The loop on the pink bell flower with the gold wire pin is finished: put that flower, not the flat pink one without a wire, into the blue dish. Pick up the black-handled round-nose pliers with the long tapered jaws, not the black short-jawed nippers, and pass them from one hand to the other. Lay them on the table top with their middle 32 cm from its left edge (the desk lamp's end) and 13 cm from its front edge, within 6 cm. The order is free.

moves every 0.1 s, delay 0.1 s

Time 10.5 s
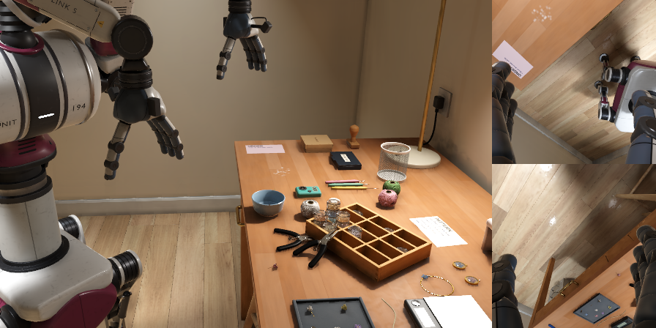C523 R449588462499600499567501574126t500425645i523574647m500574647r477574647e376498448 L495567565500600502435501424126t500576645i523426647m500426647r477426647e433496517

hold
R500504499 L501504499
R501514499501500501500e506514485 L502512498501500501500e509515490
R502524499501500502500e510529468 L503521498e518531479
R503530497501500502500e512539455 L504528496501500502500e524542472
R502528498e512542453 L503530497501500502500e526544472
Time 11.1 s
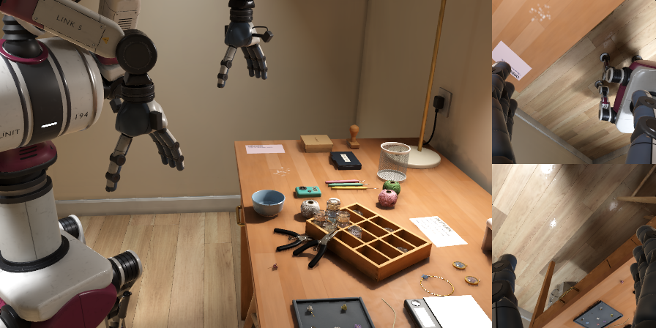C523 R449596461497600501567502574126t500425645i523574647m500574647r477574647e379504442 L496574564499600503435501424126t500576645i523426647m500426647r477426647e437503512

R498523502e511541457 L504532497503500503500e526542475
R499518502e510536467 L507533494504500504500e522537479
R501518500e510534472 L510534492505500505500e521536482
R499516500500500499500e509534474 L509533493505500506500e520536483
R498511501499500499500e507531477 L506526494504500505500e518533485
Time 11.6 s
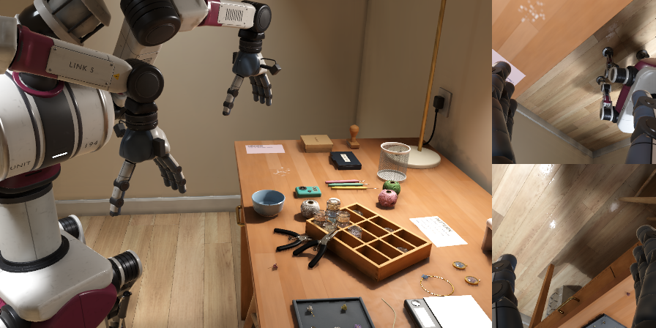C523 R449608461497600501567501574126t500425645i523574647m500574647r477574647e385525421 L499592562492599510435502424126t500576645i523426647m500426647r477426647e450524499

R499503501499500499500e504519486 L503514497e510520491
R499498502e501506496
hold
hold
hold
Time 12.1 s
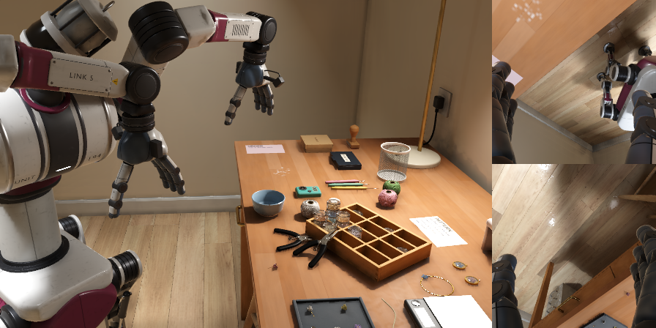C523 R449609462499600500567501574126t500425645i523574647m500574647r477574647e386533415 L500597561489599512435502424126t500576645i523426647m500426647r477426647e455533495

R500502499500500500500
Li500497499r500497499
Li500489495r500489495
R501501500 Li500482491r500482491
Li500481489r500481489
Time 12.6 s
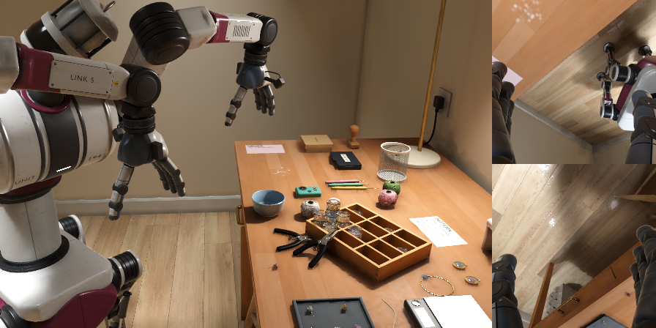C523 R449609462499600500567501574126t500425645i523574647m500574647r477574647e386533415 L501597561488599512435502424126t500576645i523420644m500426647r477420644e455533495

Li500482487r500482487
R500500500 Li500489492r500489492
Li500492493r500492493
Li500496497r500496497
hold
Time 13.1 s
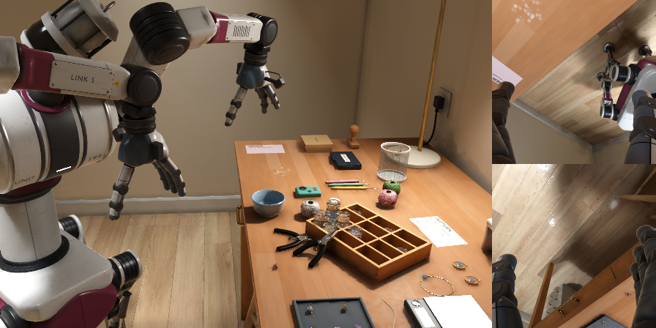C523 R449609462499600500567501574126t500425645i523574647m500574647r477574647e386533415 L500597561488599512435502424126t500576645i523397629m500426647r477397629e455533495

hold
L500502498500502502500
L500504496501505505500e502500502
L500506495501507508500e503500502
L500508493502510511500e504501501
L500510491502513514500e505502501
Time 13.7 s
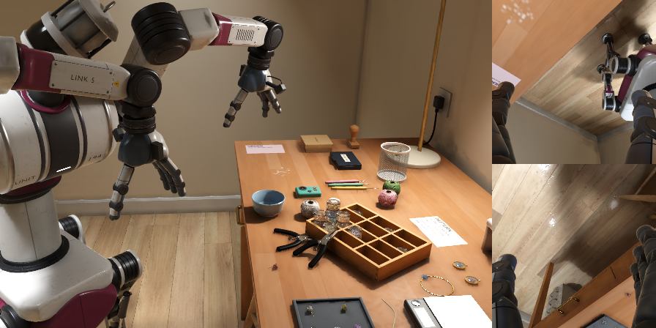C523 R449609462499600500567501574126t500425645i523574647m500574647r477574647e386533415 L500599559481597515429497430126t500576645i523397629m500426647r477397629e455534495

L500511489502516517500e506502502
L502512487503519519500e507502503
L504511485503521520500e507502503
L505511483503524521500e508503503
L508512480503526522500e508503503
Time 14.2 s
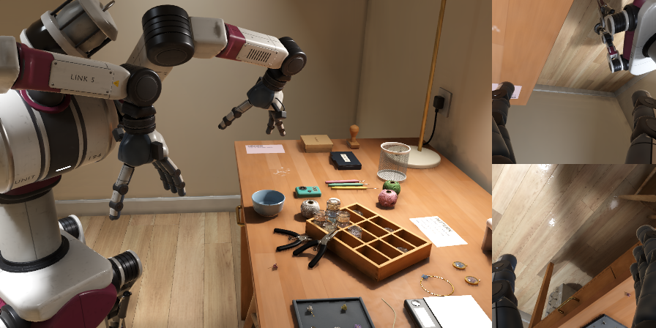C523 R449609462499600499567501574126t500425645i523574647m500574647r477574647e386533415 L500605552456583534413470461126t500576645i523397629m500426647r477397629e459535497

L512511477503528522500e509503504
L514510473503530521500e507503503
L517511468502532519500e507502504
L520511463500533518500e508503504
L521509458499534516500e510503505
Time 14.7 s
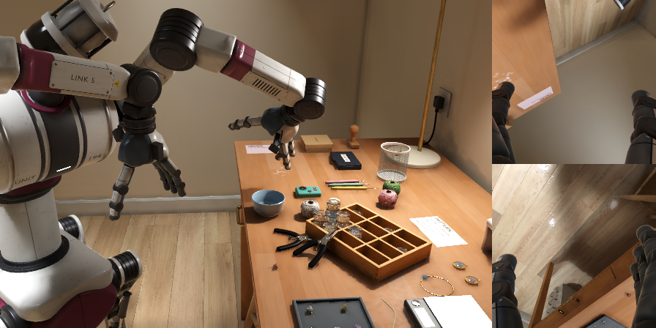C523 R449609462499600500567501574126t500425645i523574647m500574647r477574647e386533415 L507609539455564562419441502126t500576645i523397629m500426647r477397629e463537498

L521508452498534514500e509502506
L521506446496533511500e509502506
L520502442495532508500e507502505
L518497439493531505500e506501505
L516491437492530503500e508501506
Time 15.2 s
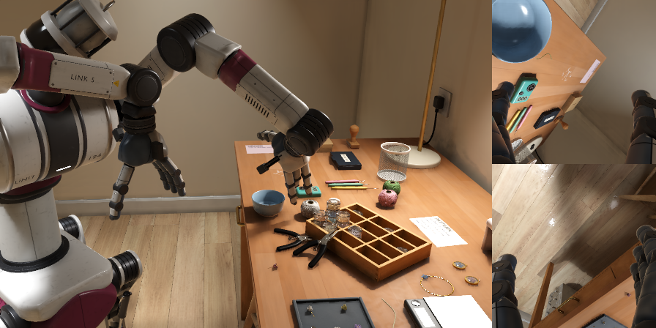C523 R449609462499600499567501574126t500425645i523574647m500574647r477574647e386533415 L519612512486561578450428548126t500576645i523397629m500426647r477397629e468538500

L513485438490528501500e507499506
L510481441488524500500e507499508
L507481447487521500500e508499510
L504486454485517501500e511499514
L500491462483514504500e513499518
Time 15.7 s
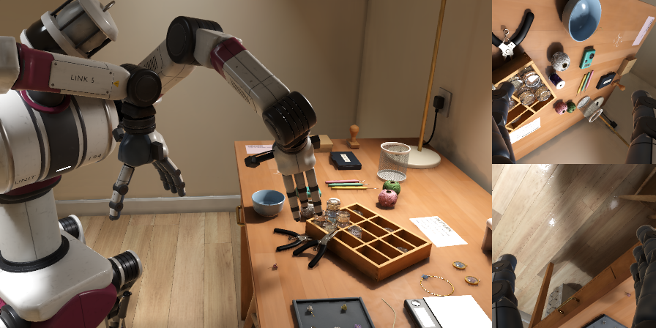C523 R449609462499600500567501574126t500425645i523574647m500574647r477574647e386533415 L526603477520577560483442580126t500576645i523397629m500426647r477397629e473538506

L495497469482513507500e517500522
L492502473481511510500e519502525
L488503477480509511500e519502528
L486502480480508511500e518502528
L485500483481507510500e516502529
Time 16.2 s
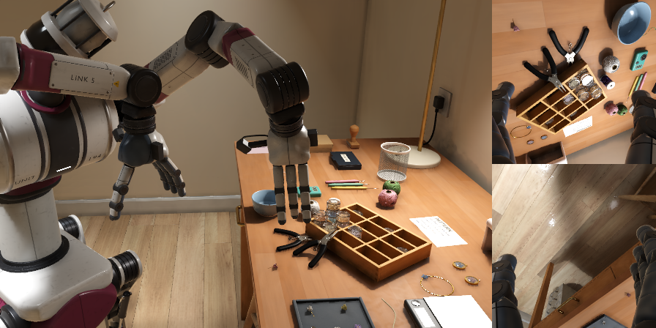C523 R449609462499600500567501574126t500425645i523574647m500574647r477574647e386533415 L521603461514595526508472596126t500576645i523397629m500426647r477397629e482539518

L485497486483506509500e515504526
L487496488485505508500e513504521
L490494490488504507500e509503516
L491494494491502505500e507504514
L494497496494501503500
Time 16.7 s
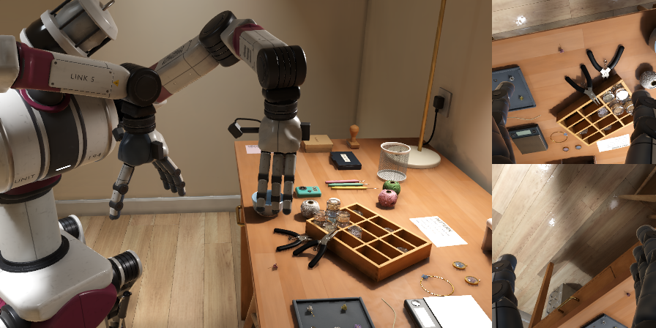C523 R449609462499600499567501574126t500425645i523574647m500574647r477574647e386533415 L514601455503600503518497598126t500576645i523397629m500426647r477397629e487540527

L498499497497501502500
hold
hold
hold
hold
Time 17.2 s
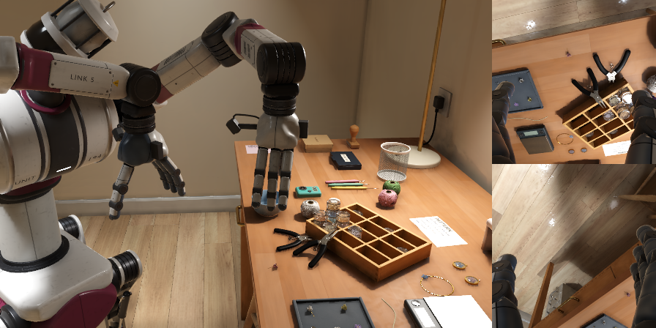C523 R449609462499600500567501574126t500425645i523574647m500574647r477574647e386533415 L513600454501600499519501598126t500576645i523397629m500426647r477397629e489541530

hold
hold
L500500500
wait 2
L500501500t500497500m500503500
L500503500t500488500m500512500e503504502
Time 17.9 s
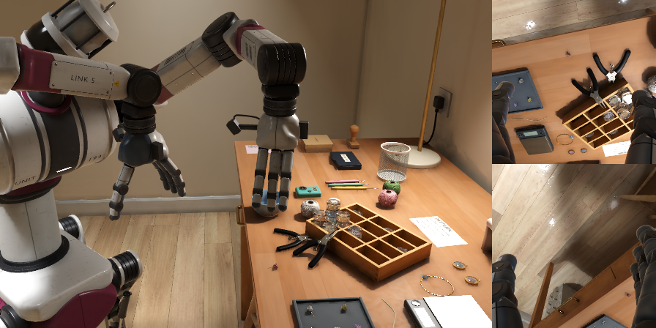C523 R449609462499600500567501574126t500425645i523574647m500574647r477574647e386533415 L513600454501600499519501598126t500575645i523397629m500426647r477397629e489541529

L500505500m500512500e506508502
L501506500t500490500m500511500e506509503
L501508499t500492499m500511499e505508501
L500509499500499500500t500493500m500511500e505508501
L499509499t500494500m500511500e505508500
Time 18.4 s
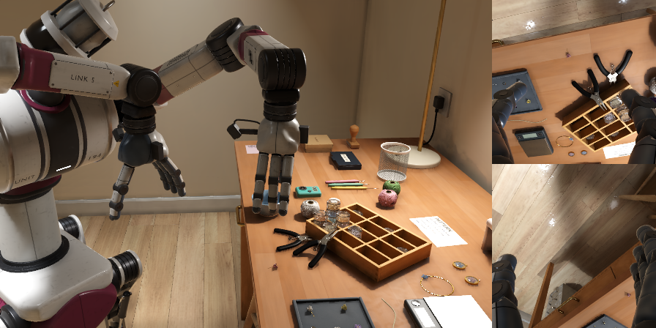C523 R449609462499600500567501574126t500425645i523574647m500574647r477574647e386533415 L513603454501600499519501598100t500561645i523397629m500444647r477397629e492545530

L500509499t500494500m500512498e505508501
L500508499t500493499m500512494
L500510500t500492499m500512489
L501510500t500491499m500513486
L501510500t500491498m500511490
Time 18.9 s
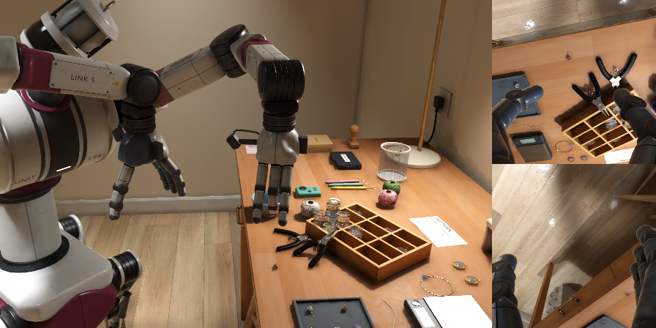C523 R449609462499600500567501574126t500425645i523574647m500574647r477574647e386533415 L513608453501600499518501598074t500553645i523397629m500461641r477397629e493548530

L501509499t500491494m500511494
L500509499500499500500t500490491m500509498
L500509499t500490488m500506499
L500510499t500488489m500505500
L500510499t500490492m500504500
